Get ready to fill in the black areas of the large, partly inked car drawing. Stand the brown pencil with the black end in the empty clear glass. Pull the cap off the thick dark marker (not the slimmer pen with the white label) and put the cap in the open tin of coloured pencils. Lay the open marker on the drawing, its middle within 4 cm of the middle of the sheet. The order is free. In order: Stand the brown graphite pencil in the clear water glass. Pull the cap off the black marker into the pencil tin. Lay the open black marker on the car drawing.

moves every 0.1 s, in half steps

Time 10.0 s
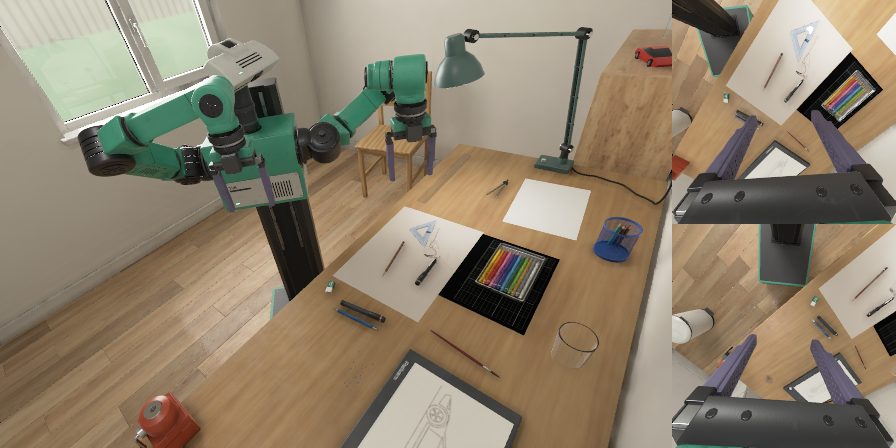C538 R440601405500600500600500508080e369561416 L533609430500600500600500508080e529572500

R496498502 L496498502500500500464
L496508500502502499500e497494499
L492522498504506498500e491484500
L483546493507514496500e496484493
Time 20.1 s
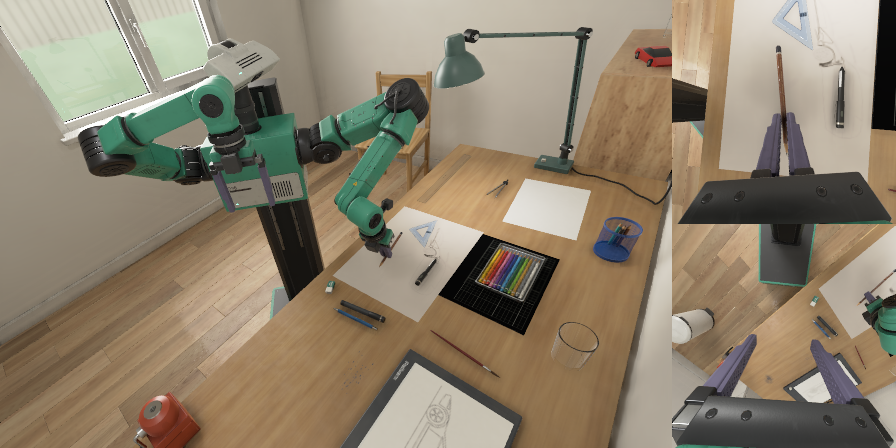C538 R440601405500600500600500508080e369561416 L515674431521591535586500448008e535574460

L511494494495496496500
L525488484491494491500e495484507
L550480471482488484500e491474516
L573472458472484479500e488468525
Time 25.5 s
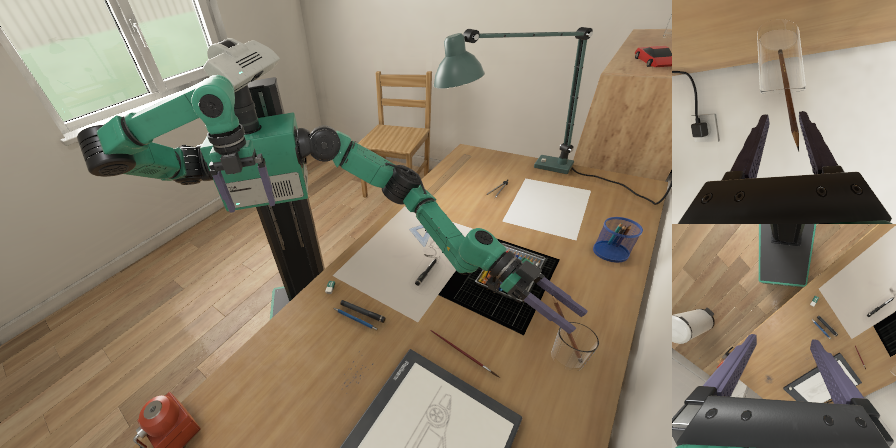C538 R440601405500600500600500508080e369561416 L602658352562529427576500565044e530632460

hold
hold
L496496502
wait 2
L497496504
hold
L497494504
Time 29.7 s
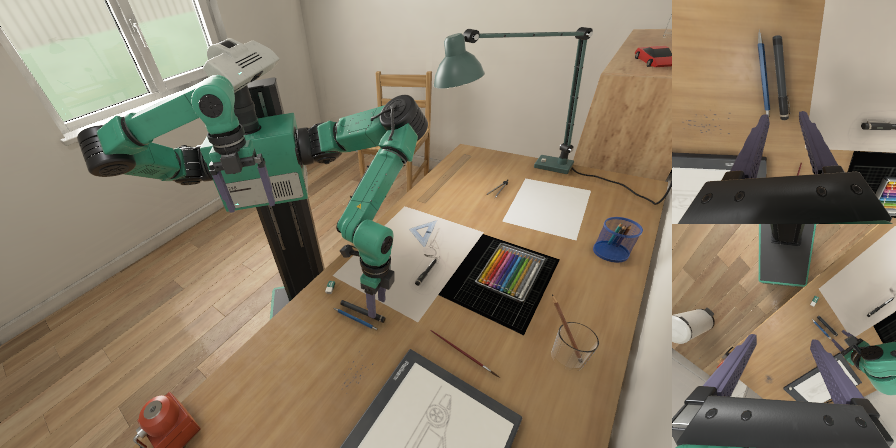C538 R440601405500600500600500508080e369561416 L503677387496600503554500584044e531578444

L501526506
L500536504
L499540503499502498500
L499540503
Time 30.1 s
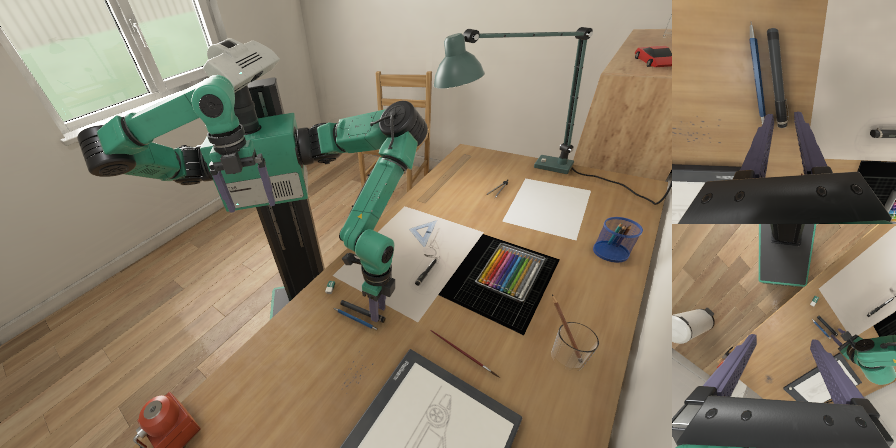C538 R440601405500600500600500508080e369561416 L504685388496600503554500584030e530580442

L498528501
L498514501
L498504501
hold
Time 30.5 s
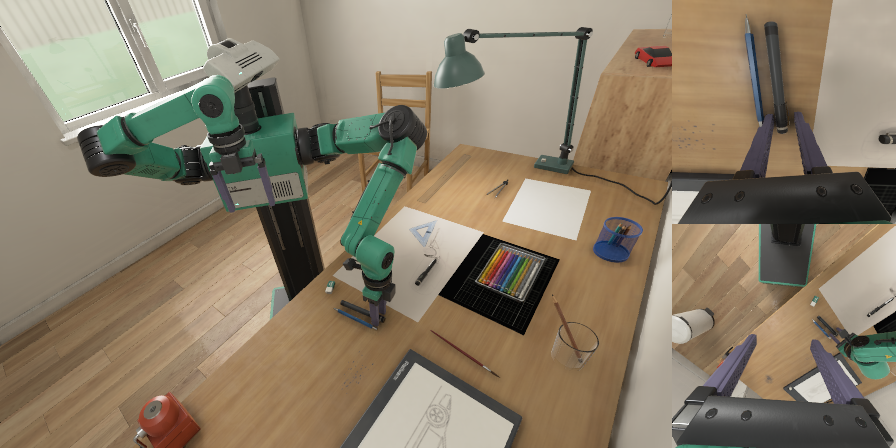C538 R440601405500600500600500508080e369561416 L504689388497600503554500584030e529582440

hold
L498498501500500500470
hold
hold
hold
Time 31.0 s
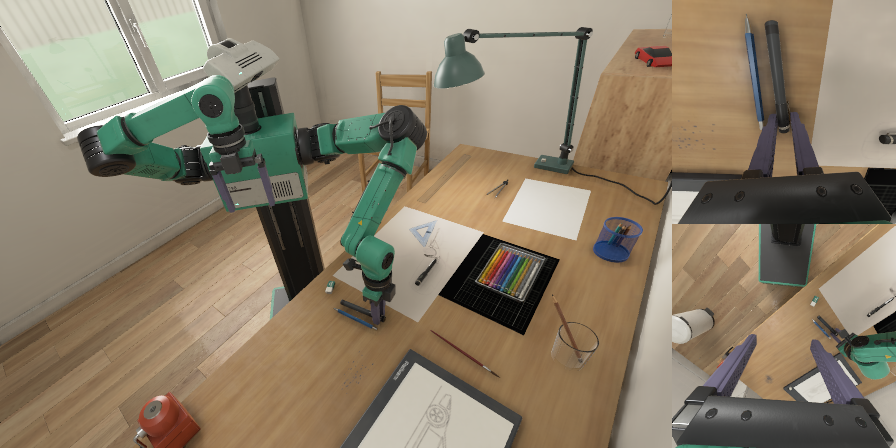C538 R440601405500600500600500508080e369561416 L504689387496600503554500584019e529582439

hold
hold
L499494503
L498482501
L498466501
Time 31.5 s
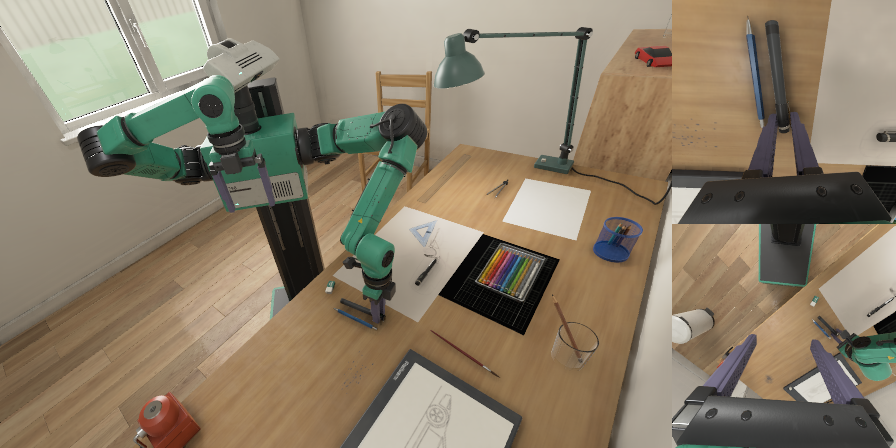C538 R440601405500600500600500508080e369561416 L504687387496600502554500584019e529582440

L498448501
L498440501
L498456501
L499478503
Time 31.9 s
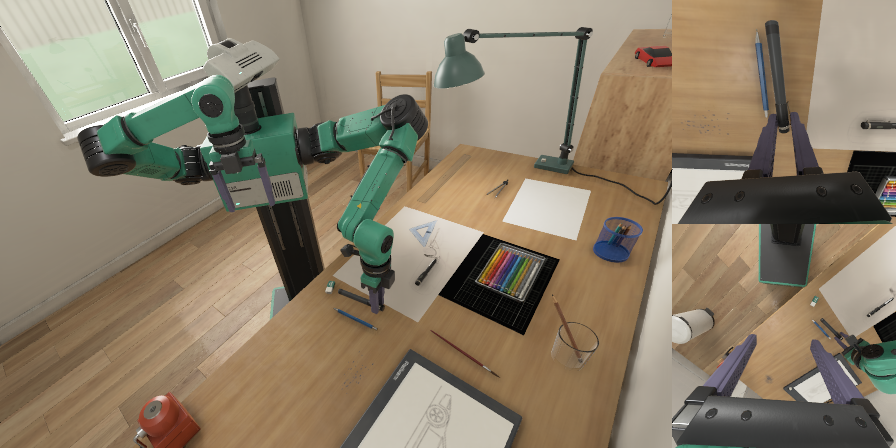C538 R440601405500600500600500508080e369561416 L504677387496600502554500584019e531578445

L500492500
hold
hold
hold
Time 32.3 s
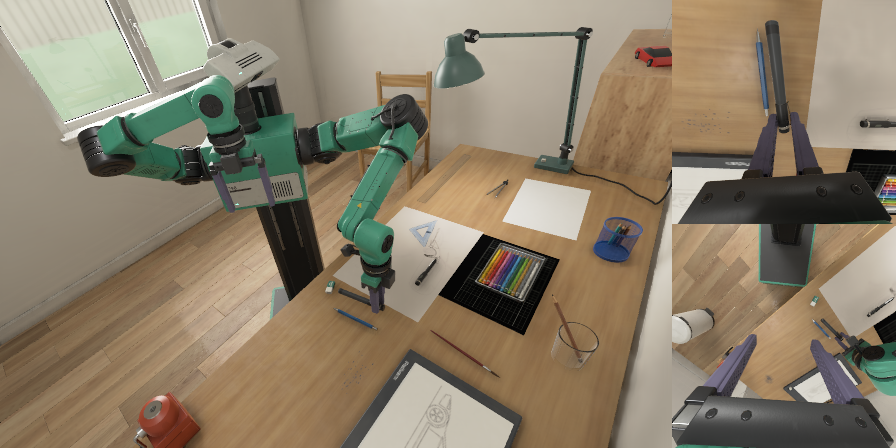C538 R440601405500600500600500508080e369561416 L504676387496600503554500584019e531578445

R502506499500494496462 L500496504500496500500
R506514494500484491500 L500494504500492500500
R513528486499470485500 L502494504504488498500
R520540478497460477500 L504494503504482495500
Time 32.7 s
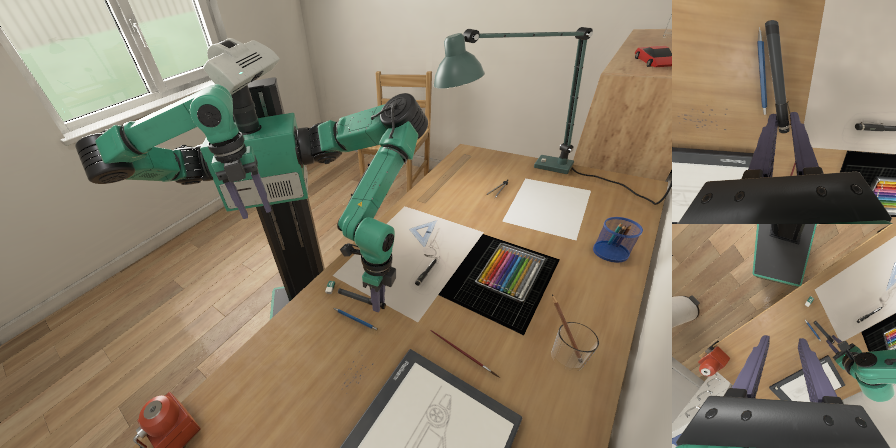C538 R443606403508600500597492523042e367565414 L505676388497600504548498588019e531578445

R524552473495452473500 L505492504504478495500
R528560476491446471500 L506490506504478495500
R532564480486446469500 L506490506504476495500
R535566481483446468500e471558488 L506490506504476495500
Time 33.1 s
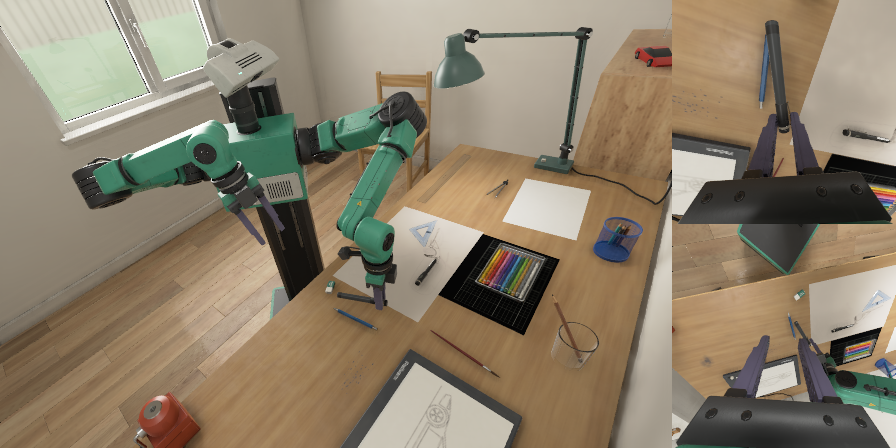C538 R449619397529596500577477559042e361577410 L506674388499600507532494595019e530576444

R538566482481448469500 L507490505504476495500
R541568483478448469500 L507490505504476495500
R541570480477450469500 L507490505504476495500
R541570480474452469500 L507492505503476494500
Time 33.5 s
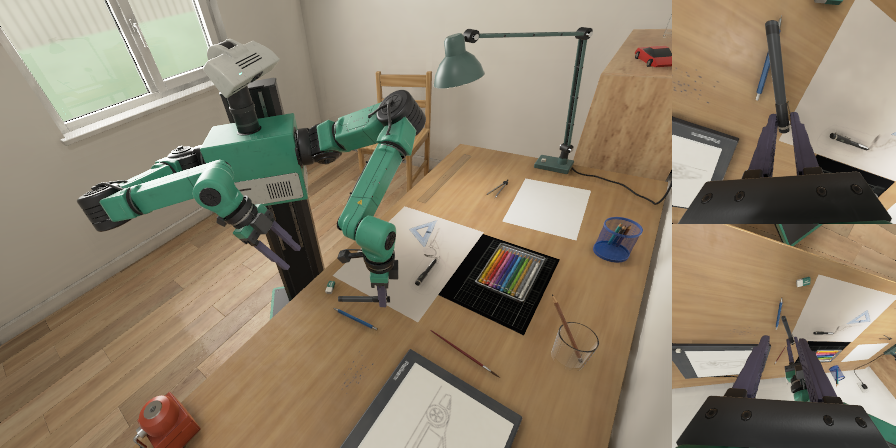C538 R458634392549587501543475587042e357590408 L508672389501600510514490599019e529575444

R543570479469454469500 L507492505503476494500
R544570481467454468500 L506490506503476494500
R547572481464456467500e499560503 L506490506503476494500
R548574483462460468500e505558504 L506492506503476494500
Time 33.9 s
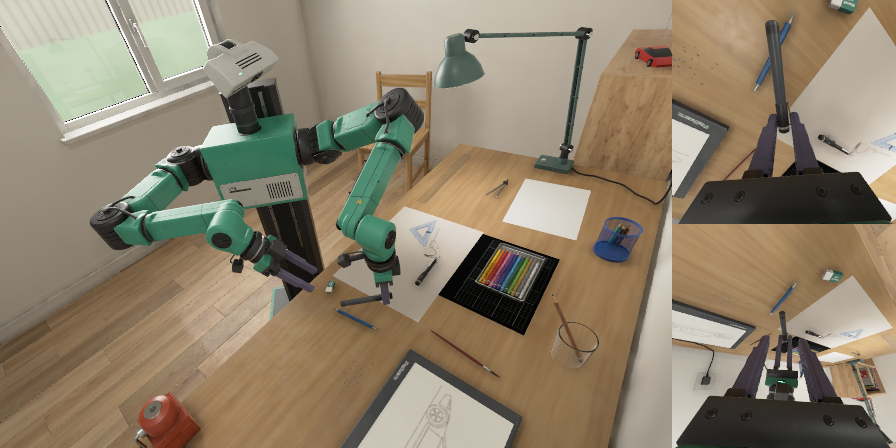C538 R469650388568574501506492600042e356604408 L509671390504599513495488599019e528574444

R547574486463464470500e514560504 L506492506503478494500
R545570487464468472500e518556504 L505494504502480495500
R535556490470478478500 L504494503501484497500
R522536495481486485500 L502494504501490497500
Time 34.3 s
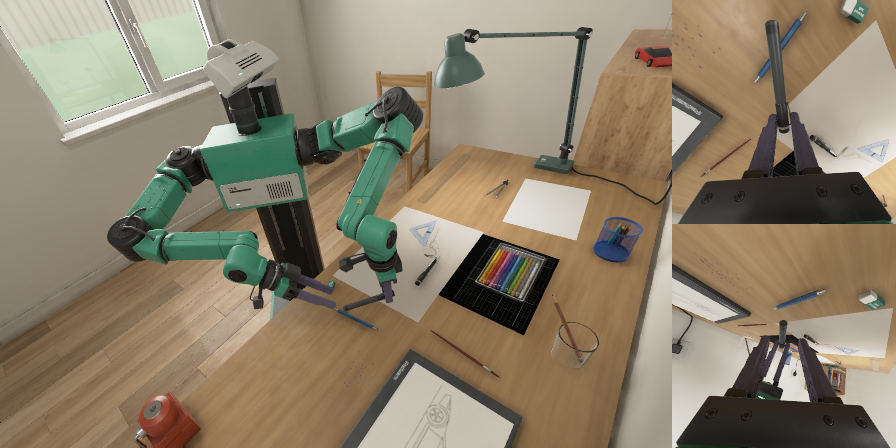C538 R477663386579561502486516598042e359615408 L511670390505599515482487597019e527573443

R508516498492494493500
R502504499496500497500
R498500501 L498498501500500500500
hold
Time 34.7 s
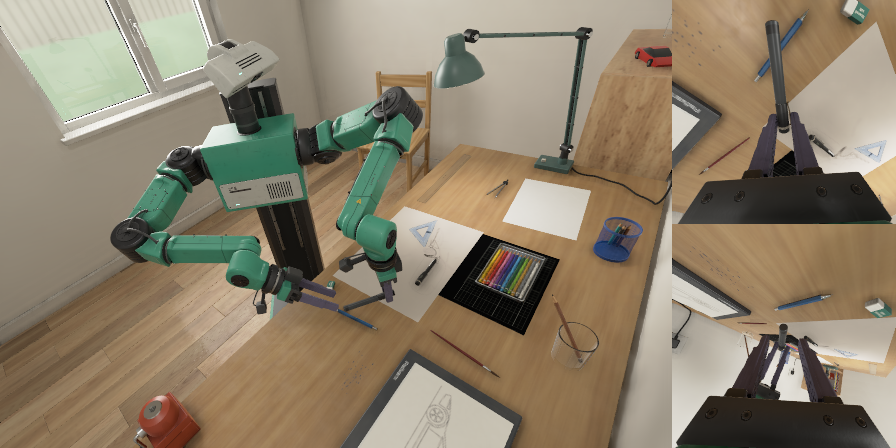C538 R478665385580559501485519597042e360617409 L511670390506599515481486597019e527573443

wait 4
R497496504
hold
hold
hold
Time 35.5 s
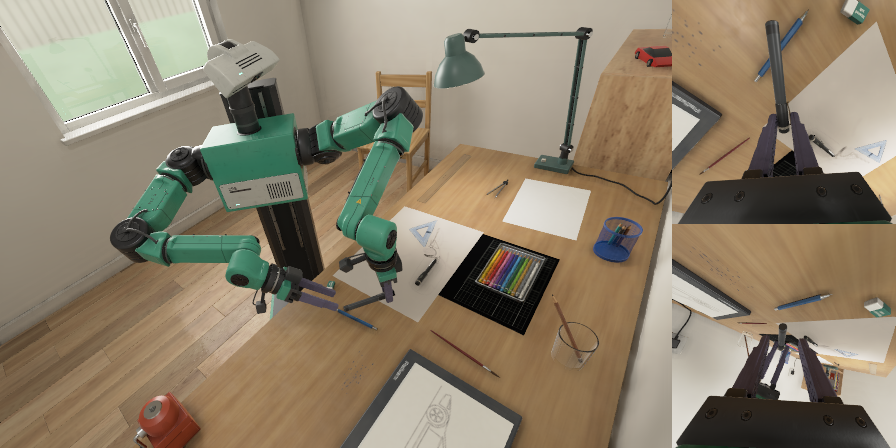C538 R478664386580559501485519597042e360617409 L511670390506599515481486597019e527573443

R504502503500500500494
R510506501
R522516502 L499498503
R532522501
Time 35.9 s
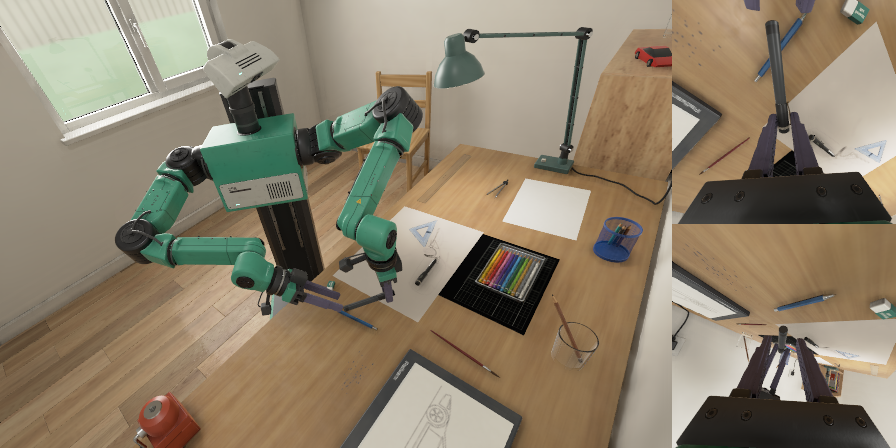C538 R481666385580560501485519597036e363618408 L511670390506599515481486597019e527573443

R534524500
R530522500500500500500
R521516500
R510508501
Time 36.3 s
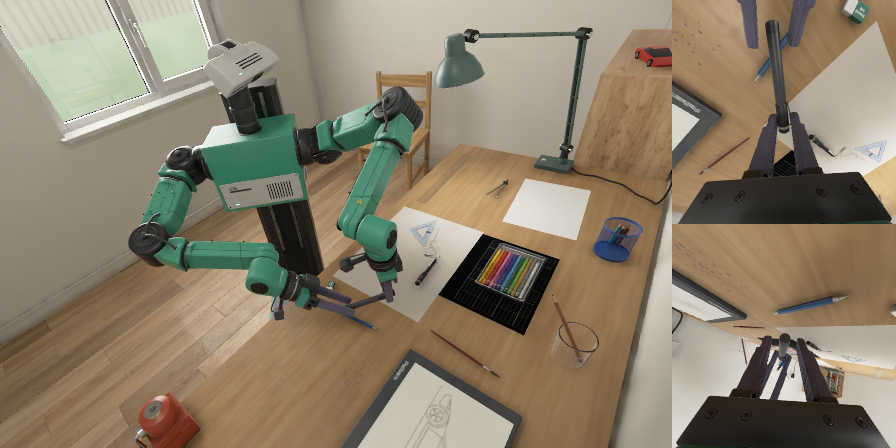C538 R488672385580560502484518597036e370621408 L511670390506599515481486597019e527573443

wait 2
R498498501
hold
R499498503500500500464
hold
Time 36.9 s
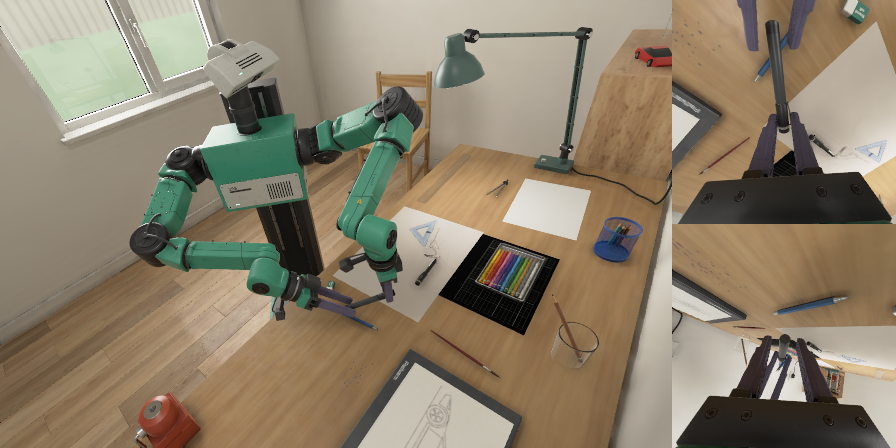C538 R488672385580560501485518597036e370621408 L511670390506599515481486597019e527573443

hold
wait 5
R496498502
R494498501 L502496504
R488500500 L506496503
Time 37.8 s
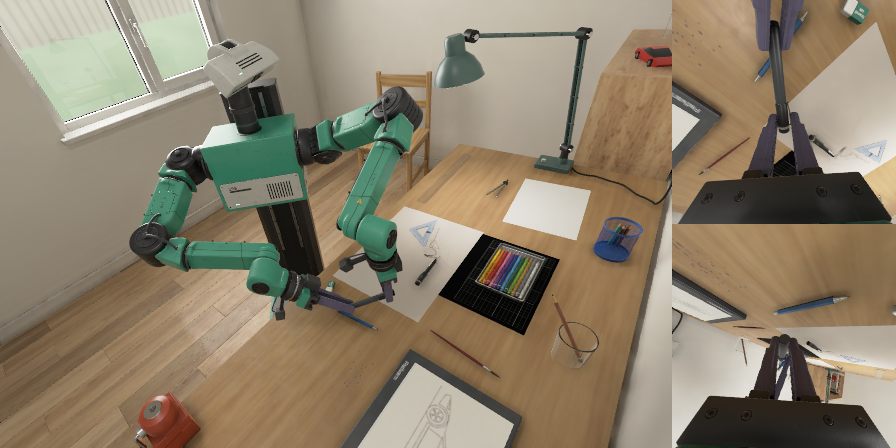C538 R488672385580560501485518597013e370621408 L511670390505599515481486597019e527573443

R483502498 L515496506
R478502498 L519496506
R474502498 L522494506
R474500498 L522494506
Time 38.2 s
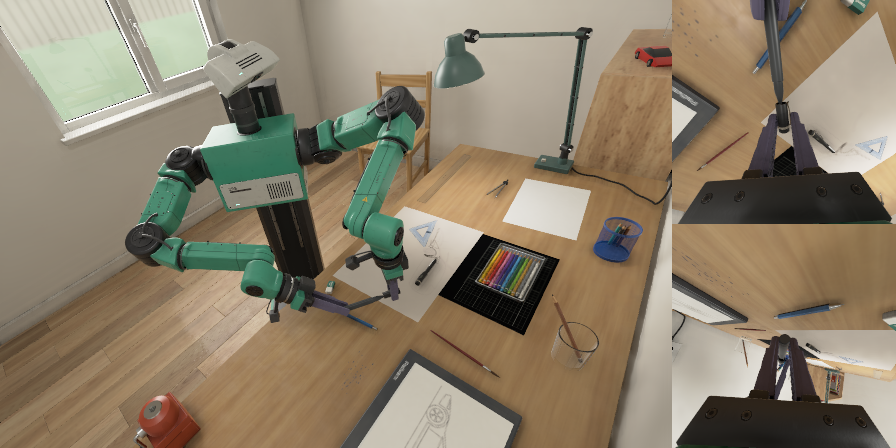C538 R484672384580560501485518597013e367621408 L515669391505599515481486597019e529573445

R477500499 L522494506
R482500501 L516496505
R487500500 L509498504
R493500499 L504498503
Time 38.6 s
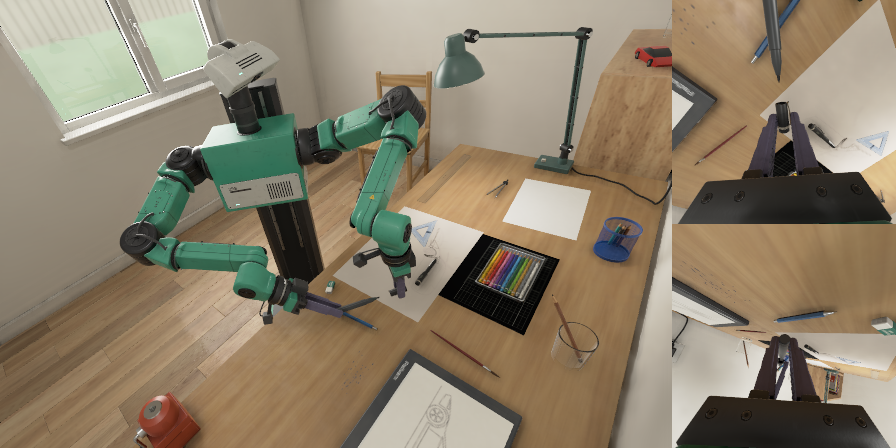C538 R480673384580560501485518597013e364621409 L519669392505599515481486597019e530574447

hold
hold
hold
R505498513 L511496508497492499500
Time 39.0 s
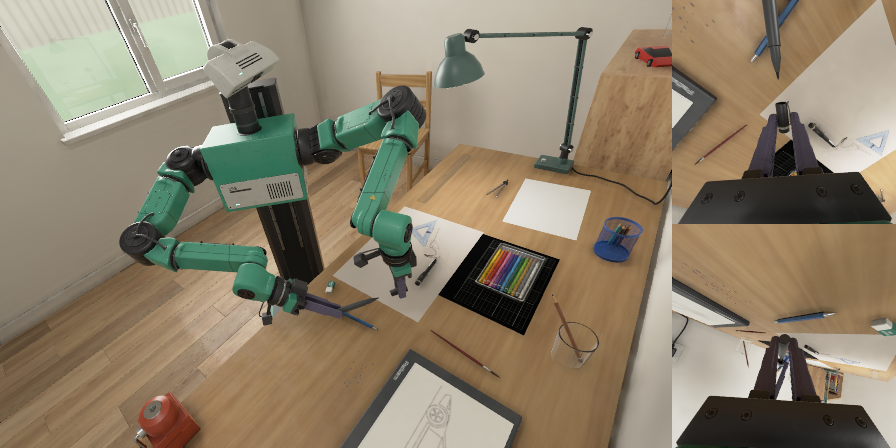C538 R480673383580560501485518597013e363621409 L519669392506599515480487597019e530574447

R513500527501500502500 L527496512496482497500
R529502550504502503500 L557494521491466496500
R544502569506502503500 L582494530487452493500
R556500581507504505500 L599496535485440494500
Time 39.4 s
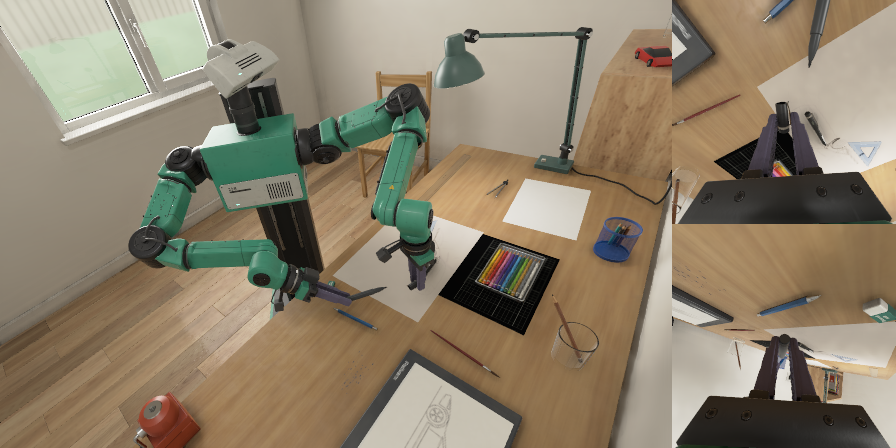C538 R487674395578562503485514598013e367624409 L533668397504600509453494588019e535576457

R557498588506504506500 L604500537485436494500
R557500588506504506500 L605502538486434496500e512508555
R555502589507504505500 L605504538486434496500e500488538
R555506589507504505500 L608504539485432497500e496484527
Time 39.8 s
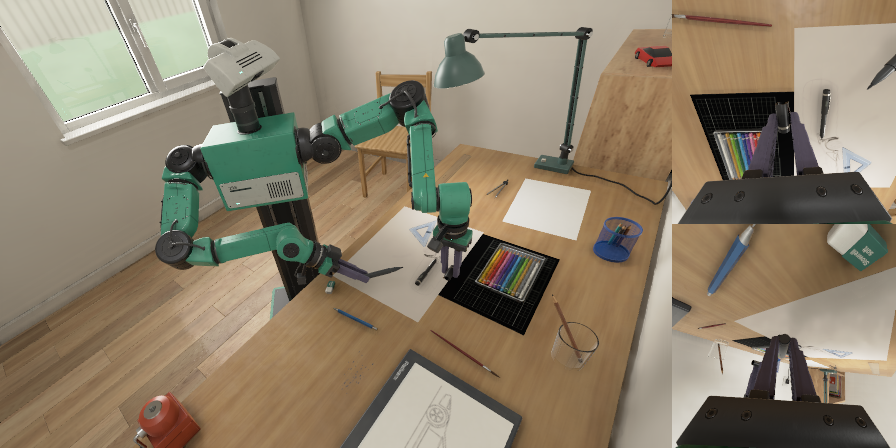C538 R499674411576565504487510599013e379632412 L553669403503600501421502561019e538578470

R555506589507504505500 L610506538484432500500e497494520
R555506589507504505500 L609508537485434501500e502506512
R554506587506504506500 L606510536486434503500e506518506
R554504582506502506500 L600512537487438505500
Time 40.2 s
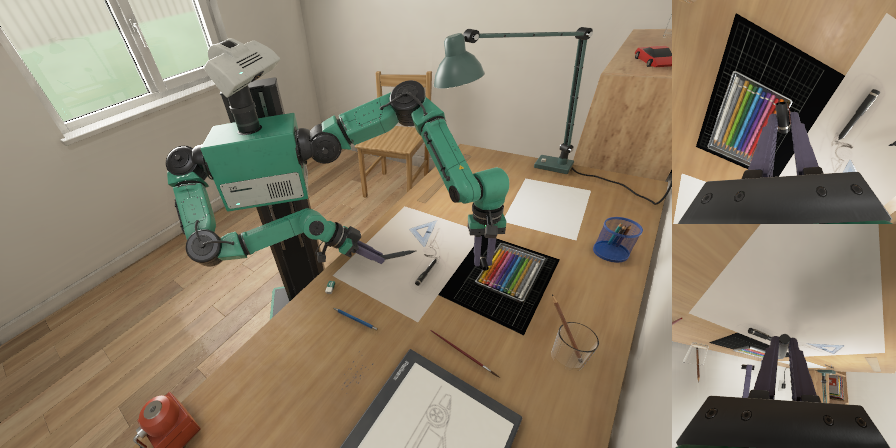C538 R513676432572569505490503599013e394638418 L579672411503599490400504508019e538579473

R549502574506502506500 L592514534487444505500
R534508554504502503500 L569518526490458503500
R519518535503502501500 L541522517494474501500
R506528515 L517528507497488499500
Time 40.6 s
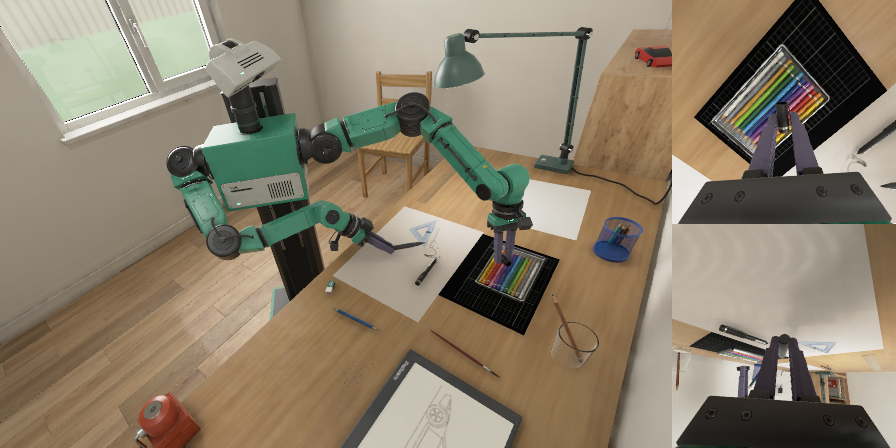C538 R520679442571570506491500600013e404640425 L592677416503599484402500481019e540587473

R500534504 L503532501500496500500
R498532501 L498532501
R498528501 L498526501
R498518501 L498516501499500498500
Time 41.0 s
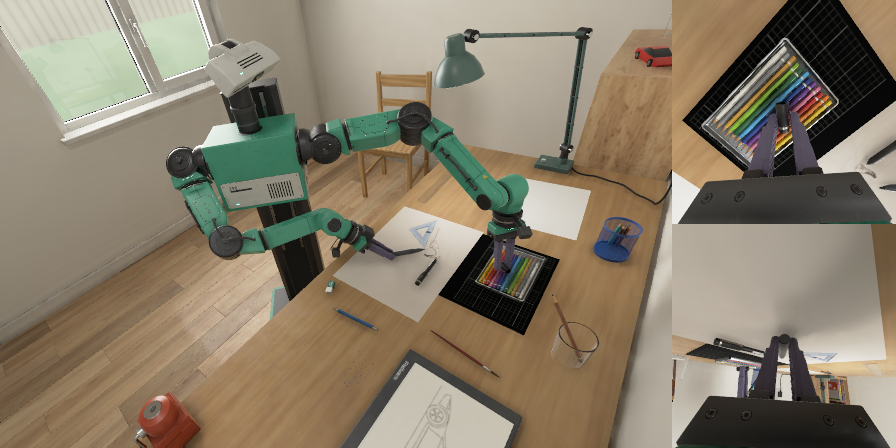C538 R520686442571570506491500600013e404642427 L593683416503599485402500481019e541593472

R498508501 L496508502
R497502499
hold
hold
hold
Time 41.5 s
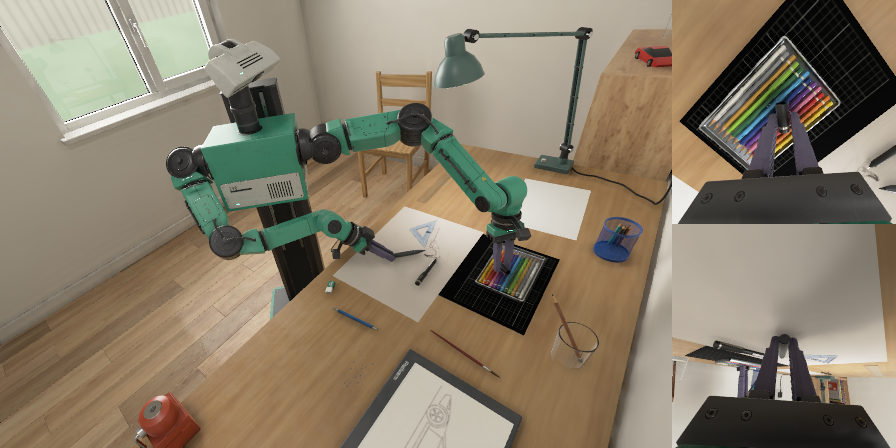C538 R520687442571570506491500600013e404643427 L592684416503599485402500480019e541594472

R498498501500500500515 L498496501500500500515
hold
L496498502
hold
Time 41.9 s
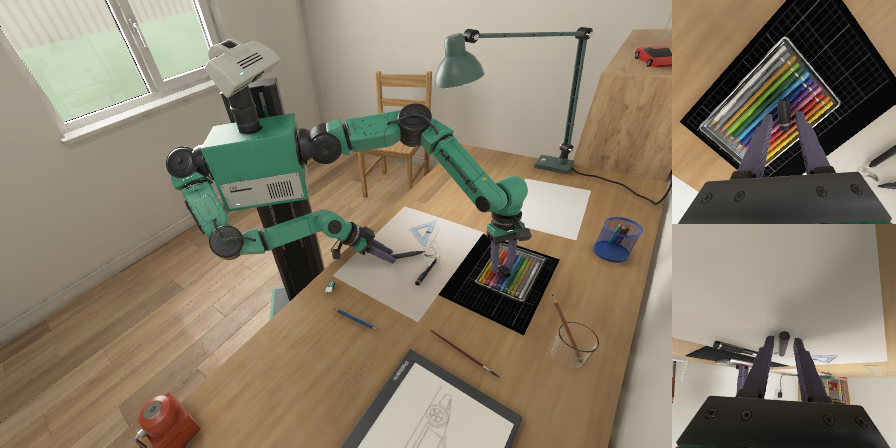C538 R520687442571570506491500600028e404643427 L592684416503599485402500480034e541594472

R496492502 L497492504
R492482502e500490491 L497480504
R484466500 L496460505
R476444497 L495438507
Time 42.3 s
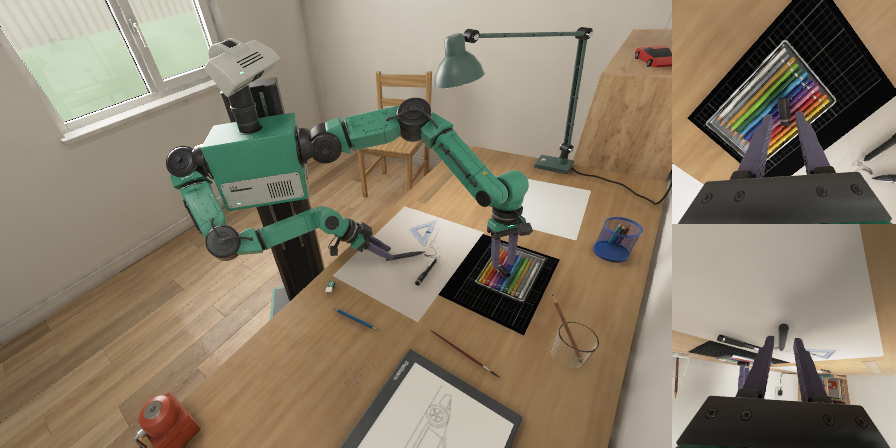C538 R518682442571570506491500600028e403641425 L592679416503599485402500480034e541590473

R471428497500500500531 L495422507500500500526
R470422498 L493414508
R475432500 L494424510
R482452501 L495442507
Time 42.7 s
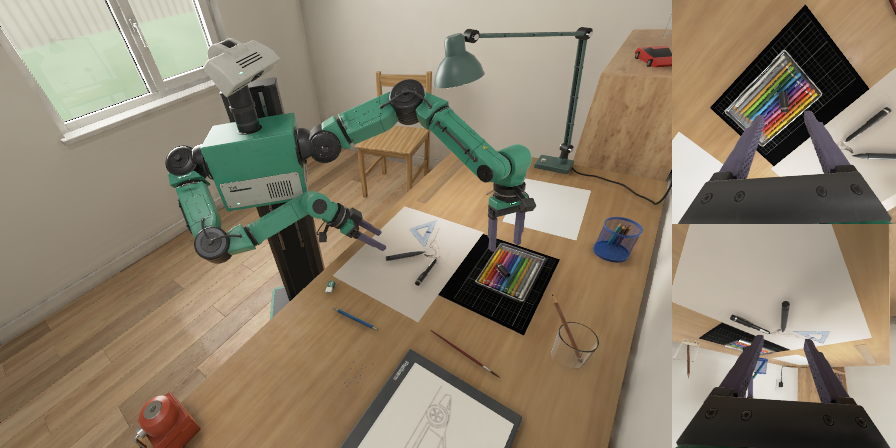C538 R512667441571570506491500600059e399638420 L592662418504599484402501480060e538579475

R489474501 L498464505
L499482503
L498494501
hold
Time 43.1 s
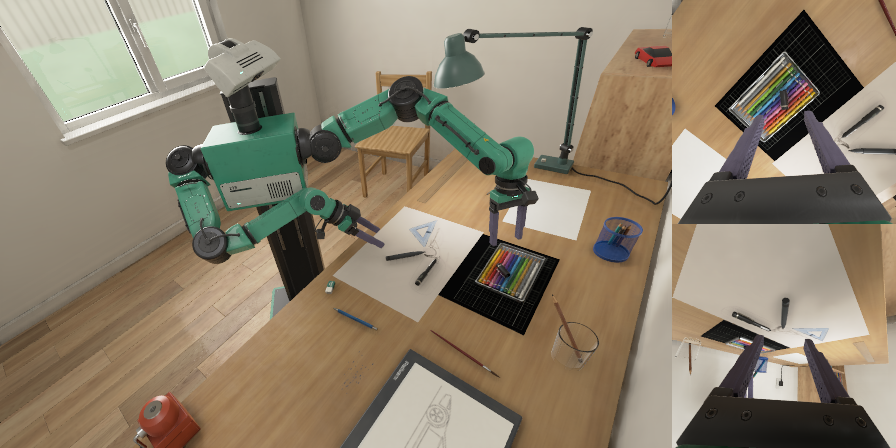C538 R512665441571570506491500600059e398637419 L592659418503599485402500480060e538577475

hold
hold
hold
hold
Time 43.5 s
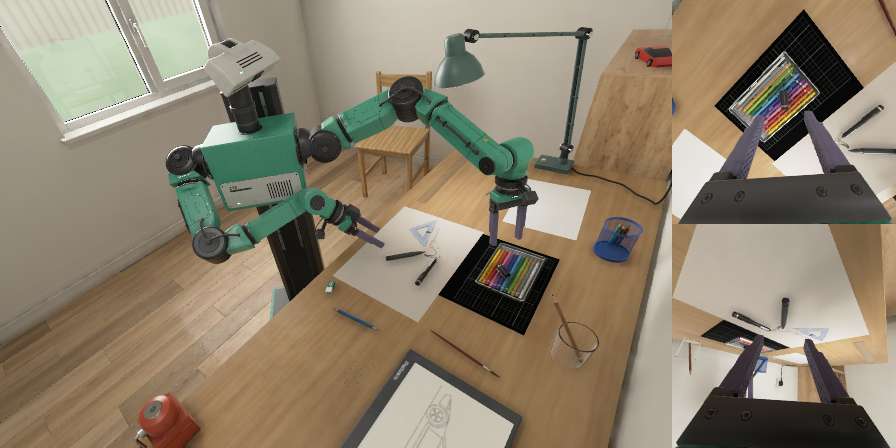C538 R512665441571570506491500600059e398637419 L592659418503599485402500480060e538577475

hold
hold
hold
hold
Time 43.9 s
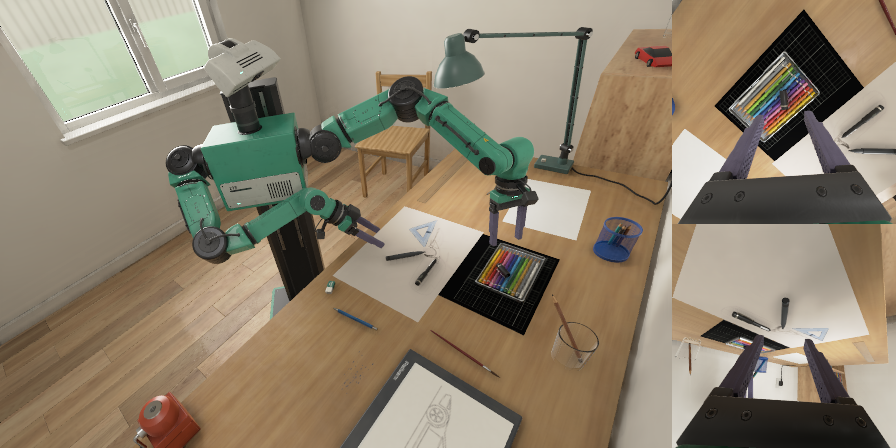C538 R512665441571570506491500600059e398637419 L592659418503599485402500480060e538577475

done
